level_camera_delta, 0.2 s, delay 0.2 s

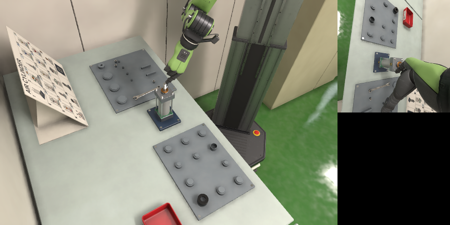R 35 687 789, -34 78 53, -30 44 -84, 70, tips 15 -12 123, 14 102 125, 6 44 74, -10 40 66. Base. Camera 881, 2 77 64, 100 -3 0

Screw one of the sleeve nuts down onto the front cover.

R508506498489525497504t500500501i502509497m500500501r500500500 B500500500
